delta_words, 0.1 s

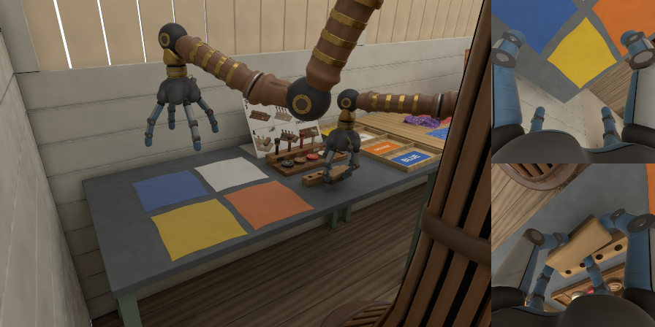R 360 564 1124, 0 100 1, -64 -1 77, 47, tips 0 -26 179, 73 1 179, -1 41 184, -75 1 179. L -200 342 954, 0 100 0, 86 0 51, 195, tips 0 110 179, 110 0 179, 0 -110 179, -110 0 179. Base. Camera 640, -1 42 91, 100 1 0

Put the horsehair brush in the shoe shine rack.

R right 7 up 17 away 13 ccw 5 close 15t500508497i494499500m500493498r506498500 L right 0 tipaway 0 B500500500
